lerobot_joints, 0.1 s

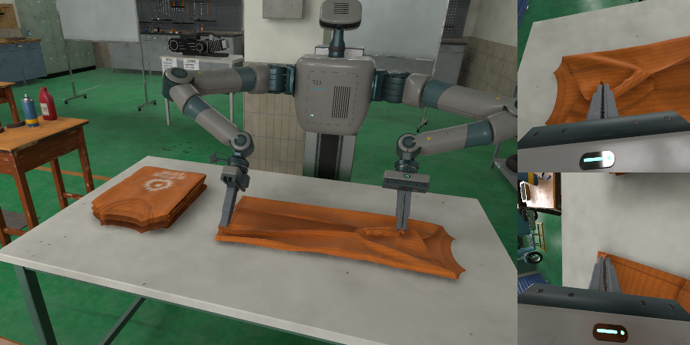R joints 96 43 -120 116 -144 60 5, 688 -233 38, 64 0 -77, -77 0 -64, 4. L joints 88 59 -115 139 24 -73 96, 558 281 47, 67 0 -75, 0 -100 -1, 3. Torso joints 657. Base. Camera 1552 116 627, -88 -25 -41, -28 96 1
{"right_j1.pos": 95.6, "right_j2.pos": 43.2, "right_j3.pos": -120.4, "right_j4.pos": 115.8, "right_j5.pos": -143.8, "right_j6.pos": 60.5, "right_j7.pos": 5.5, "right_grip.pos": 3, "left_j1.pos": 87.5, "left_j2.pos": 59.3, "left_j3.pos": -115.0, "left_j4.pos": 138.9, "left_j5.pos": 24.2, "left_j6.pos": -73.4, "left_j7.pos": 95.8, "left_grip.pos": 3, "t1.pos": 657.3, "forward.pos": 0.0, "left.pos": 0.0, "turn_left.pos": 0.0}

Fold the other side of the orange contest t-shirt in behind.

{"right_j1.pos": 95.4, "right_j2.pos": 43.3, "right_j3.pos": -120.4, "right_j4.pos": 116.2, "right_j5.pos": -144.2, "right_j6.pos": 60.8, "right_j7.pos": 5.8, "right_grip.pos": 1, "left_j1.pos": 88.0, "left_j2.pos": 59.7, "left_j3.pos": -114.9, "left_j4.pos": 139.5, "left_j5.pos": 27.5, "left_j6.pos": -73.1, "left_j7.pos": 95.0, "left_grip.pos": 1, "t1.pos": 657.3, "forward.pos": 0.1, "left.pos": 0.1, "turn_left.pos": 0.0}
